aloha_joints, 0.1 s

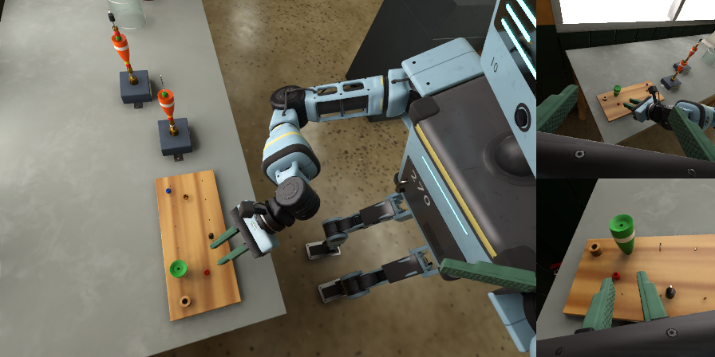R joints 92 22 -70 108 -160 78 61, 607 -20 64, 79 22 -58, 27 -96 0, 28. L joints 123 51 -32 130 -94 90 44, 423 177 414, 74 -50 -44, -56 -83 -1, 110. Torso joints 380. Base. Camera 633 117 680, -25 -42 -87, -96 25 15
[2.142, 0.893, -0.554, 2.271, -1.643, 1.574, 0.768, 1.00, 1.598, 0.391, -1.222, 1.892, -2.790, 1.368, 1.068, 0.25, 0.380, 0.000, 0.000, 0.000]

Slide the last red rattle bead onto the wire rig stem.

[2.139, 0.894, -0.554, 2.272, -1.644, 1.572, 0.768, 1.00, 1.602, 0.360, -1.251, 1.864, -2.806, 1.346, 1.083, 0.25, 0.381, 0.000, 0.000, 0.000]
